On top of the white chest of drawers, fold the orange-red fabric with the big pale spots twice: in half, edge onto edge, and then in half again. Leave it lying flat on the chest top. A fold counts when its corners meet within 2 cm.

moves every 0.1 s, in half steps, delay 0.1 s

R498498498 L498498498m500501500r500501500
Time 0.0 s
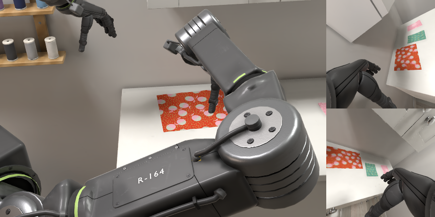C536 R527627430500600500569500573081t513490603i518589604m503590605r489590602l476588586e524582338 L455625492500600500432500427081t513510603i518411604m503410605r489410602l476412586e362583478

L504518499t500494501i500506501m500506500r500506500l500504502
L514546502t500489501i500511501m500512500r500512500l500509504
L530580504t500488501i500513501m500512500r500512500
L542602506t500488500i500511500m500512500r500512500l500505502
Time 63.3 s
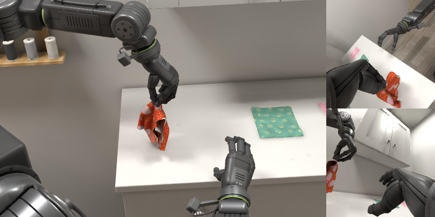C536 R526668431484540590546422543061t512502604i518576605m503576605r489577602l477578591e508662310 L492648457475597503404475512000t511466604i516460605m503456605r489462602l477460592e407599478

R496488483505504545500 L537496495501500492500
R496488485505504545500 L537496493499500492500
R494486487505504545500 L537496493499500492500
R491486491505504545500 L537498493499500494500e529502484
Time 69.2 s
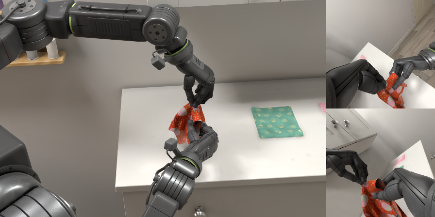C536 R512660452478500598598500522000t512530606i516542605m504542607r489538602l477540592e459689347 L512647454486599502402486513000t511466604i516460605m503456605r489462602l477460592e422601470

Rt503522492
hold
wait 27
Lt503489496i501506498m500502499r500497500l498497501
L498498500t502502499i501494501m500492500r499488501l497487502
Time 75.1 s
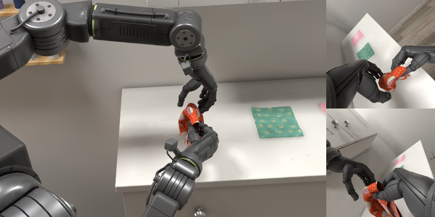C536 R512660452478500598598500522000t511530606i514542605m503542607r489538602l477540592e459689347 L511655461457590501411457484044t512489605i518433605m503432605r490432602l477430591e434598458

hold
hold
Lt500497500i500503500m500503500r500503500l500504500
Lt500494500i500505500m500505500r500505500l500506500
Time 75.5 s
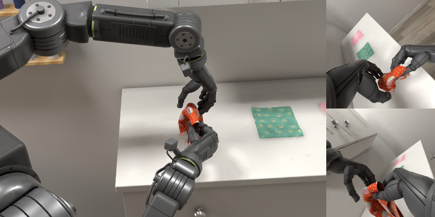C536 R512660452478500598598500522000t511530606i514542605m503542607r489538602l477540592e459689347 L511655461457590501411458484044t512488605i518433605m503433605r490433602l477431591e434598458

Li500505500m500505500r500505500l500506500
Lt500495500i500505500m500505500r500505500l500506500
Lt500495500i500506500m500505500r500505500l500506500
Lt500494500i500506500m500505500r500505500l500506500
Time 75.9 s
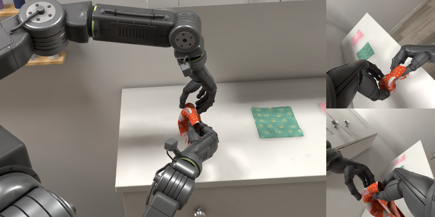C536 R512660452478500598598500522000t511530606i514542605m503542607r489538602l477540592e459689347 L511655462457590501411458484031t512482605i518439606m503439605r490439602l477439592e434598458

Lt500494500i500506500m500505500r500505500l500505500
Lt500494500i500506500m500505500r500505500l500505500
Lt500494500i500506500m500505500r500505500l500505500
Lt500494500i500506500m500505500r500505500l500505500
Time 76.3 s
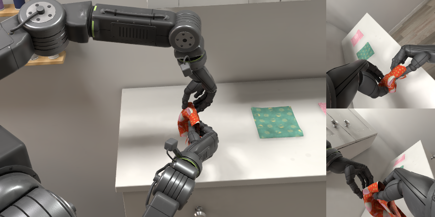C536 R512660452478500598598500522000t511530606i514542605m503542607r489538602l477540592e459689347 L511655462457590501411458484015t512474605i518448606m503446605r490446602l476446592e434598458

Lt500493500i500506500m500505500r500505500l500505500
Lt500493500i500506500m500505500r500505500l500505500
Lt500493500i500507500m500505500r500505500l501505500
Lt500493499i500507499m500505500r500505500l501505500
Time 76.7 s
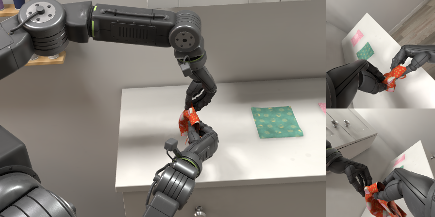C536 R512660452478500598598500522000t511530606i514542605m503542607r489538602l477540592e459689347 L511655462457590501411458484001t512467605i518454606m503452606r490452602l476453592e434598458

Lt500492499i500507498m500506500r500505500l500505500
Li500507498m500506500r500506500l500505500
Lt500496499i499504499m500507499r500506500l500505500
Lt501491498m500503498
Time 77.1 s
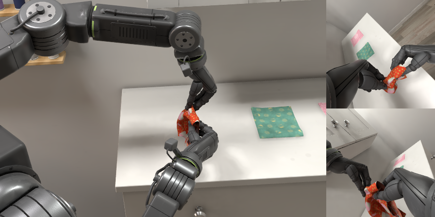C536 R512660452478500598598500522000t511530606i514542605m503542607r489538602l477540592e459689347 L511655462457590501411458484000t512468606i519456606m503456607r490459603l476459592e434598458

Lt502483495i499508497m501505497
Lt502477493i499511496m501505497
Lt503476491i499512495m501507496
Lr500501500
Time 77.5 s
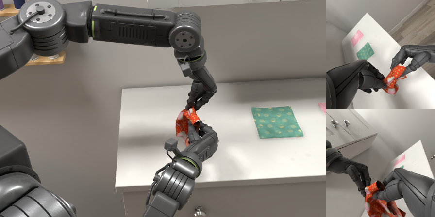C536 R512660452478500598598500522000t511530606i514542605m503542607r489538602l477540592e459689347 L511655462457590501411458484000t512466606i519455606m503455607r490461603l477461592e434598458

Lt502477492
hold
hold
hold
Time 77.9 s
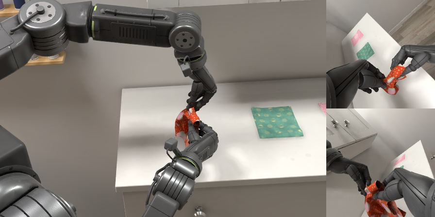C536 R512660452478500598598500522000t511530606i514542605m503542607r489538602l477540592e459689347 L511655461457590501411458484000t512464605i521455606m503455607r490462603l477461592e434598458

hold
Rt503518493i502490496m500495497r500502501l499502501
Rt502504497i503502500m499508499r499513502l497510502
Rt501487499i503519501m500519500r499527502l498524501
Rt501480499i502524500m501520499r500522500l500524499
Rt500480500i501520499
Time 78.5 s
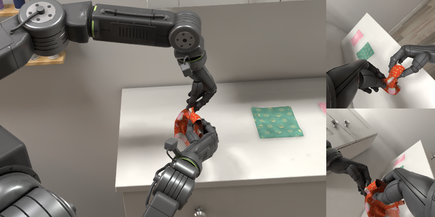C536 R512660452478500598598500522015t512526605i517553606m503554606r488557604l474557594e459689347 L511655462457590501411458484000t512464605i521456606m503455607r490462603l477461592e434598458

Rt500489500i500510499m500510499r501508498l501509498
Rt500497500r501505499l501504499
Ri500501500l501502500
hold
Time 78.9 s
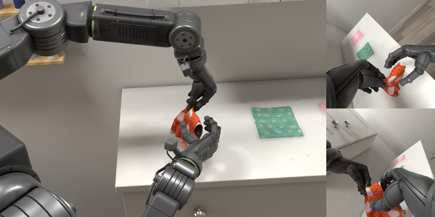C536 R512660452478500598598500522044t512511605i517567605m503567605r489568602l476569592e459689347 L511655462457590501411458484000t512464605i521456606m503455607r490462603l477461592e434598458

hold
L498498500502500498500
L498498498503502496500
R499498496 L498496498505502495500
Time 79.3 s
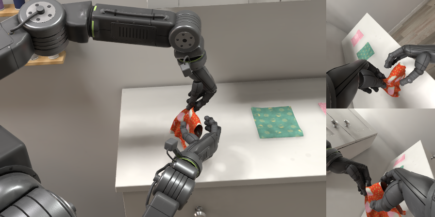C536 R512660452478500598598500522043t512511605i517567605m503568605r490568602l476570592e459689347 L511655462458591502411458484000t512464605i521456606m503455607r490462603l477461592e434598458

R499498492 L496494497507504493500
R503498478 L496488497510506489500
R508498461 L494482497512508486500
R512500447 L496476497515510482500
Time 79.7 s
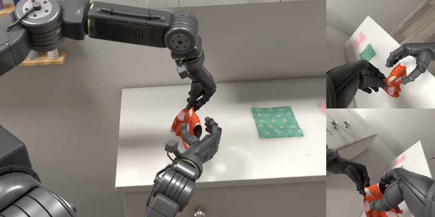C536 R513660449478500598598500522043t512511605i517567605m503568605r490568602l476570592e459689345 L511654462463593508408464485000t512464605i521456606m503455607r490462603l477461592e431596460

R512502443 L497474495517510480500
R516504444500500500500 L501474494518512476500
R525510441 L505478495520514477500
R537518445 L511482496520514475500e481474505
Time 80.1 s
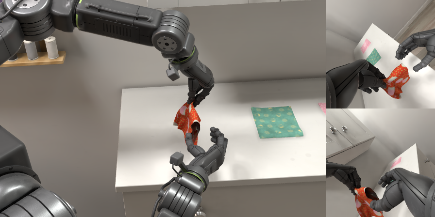C536 R516661441478500598598500522043t512511605i517567605m503568605r490568602l477570592e461690337 L511650461474595518404476487000t512464605i521456606m503455607r490462603l477461592e427592463

R548526452 L515488496522514475500
R550530465 L519492497522514475500
R546530478 L519496497522514475500
R532524489 L514498498517512478500
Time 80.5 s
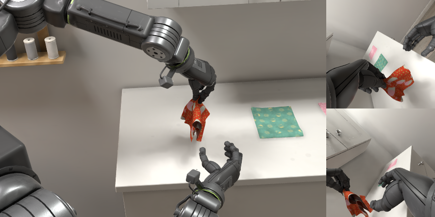C536 R523665433478500598598500522043t512511605i517567605m503568605r490568602l477570592e469688327 L515648461490594532401492494000t512464605i521456606m503455606r490462603l477461592e424588463

hold
R504504499 L500500498
hold
hold
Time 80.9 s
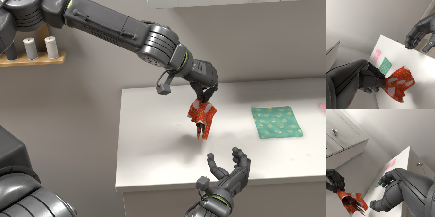C536 R527668432478500598598500522043t512511605i517567605m503568605r490568602l477570592e473686323 L517648461499593538400500498000t512464605i521456606m503455606r490462603l477461592e424587464

hold
hold
hold
hold
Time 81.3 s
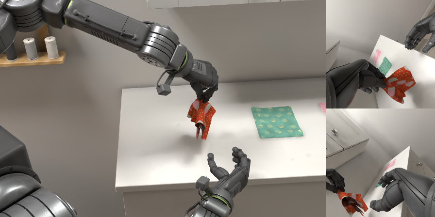C536 R527668432478500598598500522043t512511605i517567605m503568605r490568602l477570592e473687324 L517648461499593538400500498000t512464605i521456606m503455606r490462603l477461592e424587464

L498498498510500499500
L496498497520502499500
L497496495532502501500
L497496493538502502500e519498483
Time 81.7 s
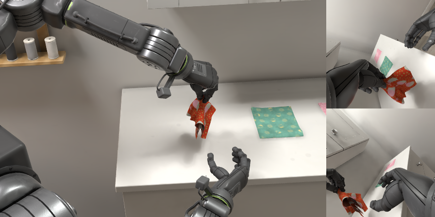C536 R527668432478500598598500522043t512511605i517567605m503568605r490568602l477570592e473687324 L517648461499590544400500498000t512464605i521456606m503455606r490462603l477461592e424586463

L499496494540502500500
L499498494542502500500e522512485
L497498495542502500500e522516487
L497498493542502500500
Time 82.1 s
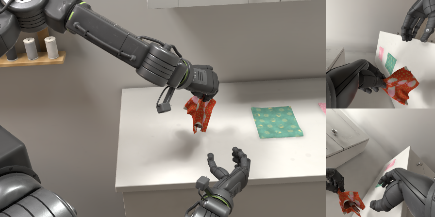C536 R527668432478500598598500522043t512511605i517567605m503568605r490568602l477570592e473686324 L517647461500577564400500499000t512464605i521456606m503455606r490462603l477461592e427586460

L497498495536502501500
L497500495530502500500
L496498497518502501500
hold
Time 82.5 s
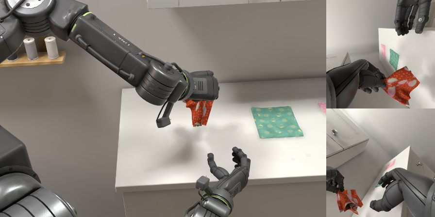C536 R527668432478500598598500522043t512511605i517567605m503568605r490568602l477570592e473686324 L517647461501561579400500501000t512464605i521456606m503455606r490462603l477461592e431587456

hold
R498498500 L498500500502500500500
hold
hold
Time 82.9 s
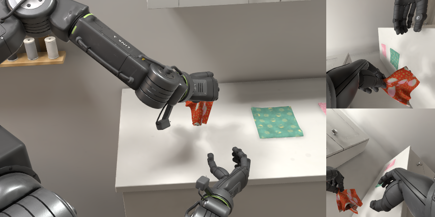C536 R527668432478500598598500522043t512511605i517567605m503568605r490568602l477570592e473686323 L517647461501560580400500501000t512464605i521456606m503455606r490462603l477461592e432587456

L496498499
hold
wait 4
R496498499500500498500 L498498500498500500500
R495494495498502490500t500494500i500506500m500505500r500505500l500505500 L496498499490498501500
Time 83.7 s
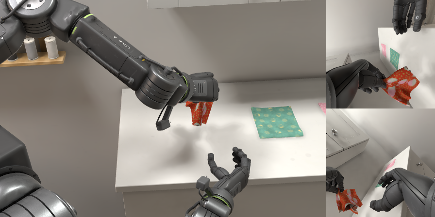C536 R527668432478500598598500522043t512511605i517567605m503568605r490568602l477570592e473686323 L517647461501560580400500501000t512464605i521456606m503455606r490462603l477461592e432587456

R492488489497502477500 L494496499479494503500
R488482484495504465500i500504500 L492494499467490507500
R483478481496504457500l501501500e499496480 L492494497460488508500
R480476483495504455500m500501500r500501500e494498483 L492494497456488510500
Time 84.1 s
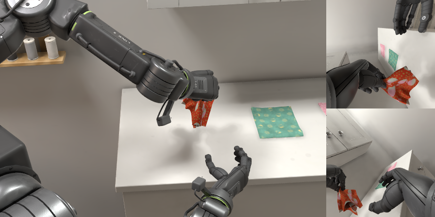C536 R526667431480504598597490521054t512506605i518573605m503572605r490573602l476575592e474686322 L516647461497567574400498498000t512464605i521456606m503455606r490462603l477461592e430587457

R478474485495504453500e492500485 L492496497456488508500
R478474487495504453500e492500489 L490494499454488507500
R477474489495504453500e496498487 L490496499454488507500
R475474490495504453500 L490496499454488509500
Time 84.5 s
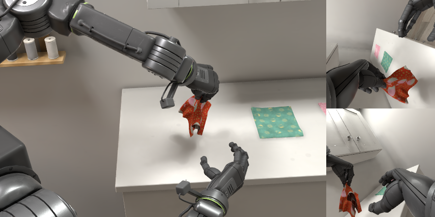C536 R523662428485513598590462519055t512505605i518573605m503573605r490573602l477574592e471686318 L515647459487585551401490492000t512464605i521456606m503455606r490462603l477461592e428590461

R473476494495504453500 L492496499456488510500
R472476496495504453500 L492496499456488510500
R472476500495504453500 L492498499456488508500
R471476502495504453500 L492498499461488506500
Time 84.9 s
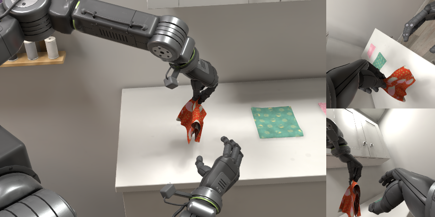C536 R519659427491519598579441518055t512505605i518573605m503573605r490573602l477574592e472685316 L514647459480594529402482489000t512464605i521456606m503455606r490462603l477461592e427592463

R469478503495504453500 L492498501469490505500
R469478503495504453500 L494498499481494503500
R469480505495504453500
R471480508495504453500
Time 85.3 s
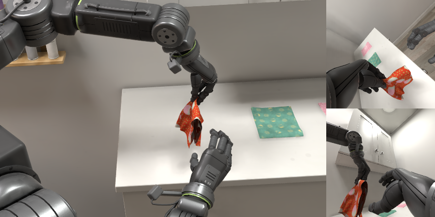C536 R515656427500524597560422519055t512505605i518573605m503573605r490573602l477574592e473685315 L513647458475596508404476487000t512464605i521456606m503455606r490462603l477461592e427596464

R471480508495502453500
R474484508496502459500
R479488507497502467500
R485492504499502480500
